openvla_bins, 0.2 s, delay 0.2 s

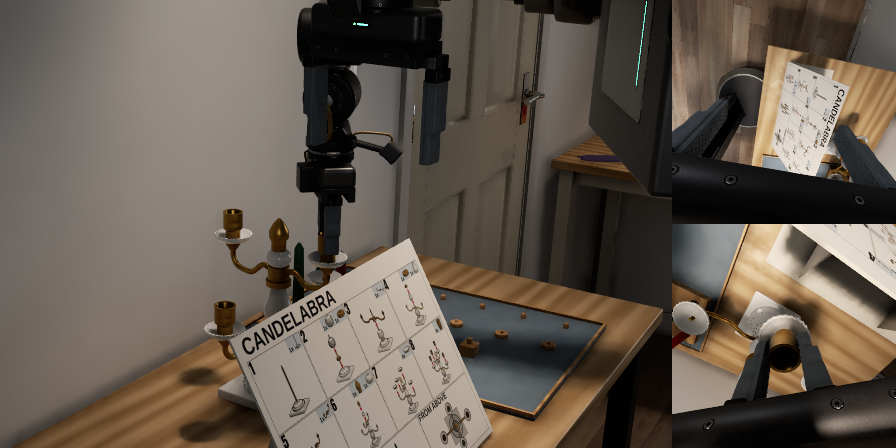R -11 25 1369, -3 95 31, 21 31 -93, 29. L 32 -76 891, -3 95 30, -83 -19 52, 110. Camera 1507, 3 -95 -31

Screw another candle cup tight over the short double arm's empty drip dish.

128 128 128 128 128 128 97 128 128 128 128 128 128 255
